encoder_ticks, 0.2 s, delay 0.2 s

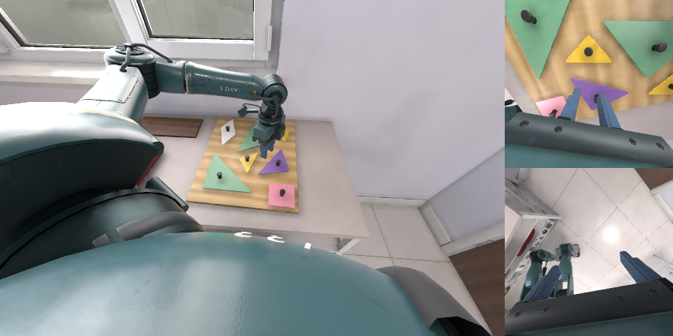R joints 49 91 -19 125 -71 114 -142, 287 -385 310, 0 0 -100, 0 -100 0, 110. L joints 86 58 -99 101 -94 79 -41, 455 292 92, -1 0 -100, 100 9 -1, 32. Torso joints 342. Base. Head 40 50. Camera 88 49 525, 49 41 -77, 64 -77 0
2609,3086,1829,3471,1241,3342,436,110,3032,2705,919,3198,976,2946,1585,32,342,0,0,2048,2503,2617

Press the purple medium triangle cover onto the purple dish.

2609,3086,1829,3471,1241,3342,436,110,2998,2621,918,3118,962,2914,1574,32,342,0,0,2048,2502,2617
